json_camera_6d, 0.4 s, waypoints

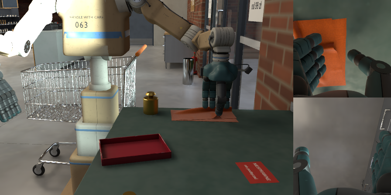R -575 47 1016, 1 96 28, 100 2 -9, 156, tips 0 -96 181, 43 93 184, 14 93 184, -14 93 184, -43 93 184. L 277 37 1099, 1 97 26, -10 26 -96, 56, tips 0 27 180, 43 -55 184, 14 -55 184, -14 -55 184, -43 -55 184. Camera 401, -1 -96 -28
{"right": {"position": [-0.575, 0.047, 1.016], "rotation": [0.093, -0.280, 0.955, 0.996, 0.021, -0.091], "gripper": 0.156, "thumb": [0.000, -0.096, 0.181], "index": [0.043, 0.093, 0.184], "middle": [0.014, 0.093, 0.184], "ring": [-0.014, 0.093, 0.184], "little": [-0.043, 0.093, 0.184]}, "left": {"position": [0.277, 0.037, 1.099], "rotation": [0.995, 0.015, -0.095, -0.095, 0.255, -0.962], "gripper": 0.056, "thumb": [0.000, 0.027, 0.180], "index": [0.043, -0.055, 0.184], "middle": [0.014, -0.055, 0.184], "ring": [-0.014, -0.055, 0.184], "little": [-0.043, -0.055, 0.184]}}

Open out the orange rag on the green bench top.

{"right": {"position": [-0.575, 0.047, 1.016], "rotation": [0.093, -0.279, 0.956, 0.996, 0.020, -0.091], "gripper": 0.156, "thumb": [0.000, -0.096, 0.181], "index": [0.043, 0.093, 0.184], "middle": [0.014, 0.093, 0.184], "ring": [-0.014, 0.093, 0.184], "little": [-0.043, 0.093, 0.184]}, "left": {"position": [0.248, 0.040, 1.091], "rotation": [0.995, 0.016, -0.094, -0.095, 0.247, -0.964], "gripper": 0.039, "thumb": [0.000, 0.027, 0.180], "index": [0.043, -0.036, 0.184], "middle": [0.014, -0.036, 0.184], "ring": [-0.014, -0.036, 0.184], "little": [-0.043, -0.036, 0.184]}}
